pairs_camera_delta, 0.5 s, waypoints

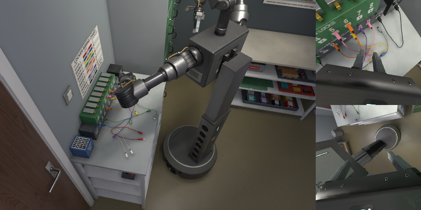R 270 -535 1577, -12 95 29, 1 -30 96, 110. L -233 -102 1585, -31 21 93, 85 -39 37, 26. Base. Camera 1348, 5 -63 -77

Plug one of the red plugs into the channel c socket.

R: position x=+0 y=-1 z=+1 | L: position x=+16 y=+57 z=-33 rotation rx=-4.2 ry=+34.5 rz=+42.1
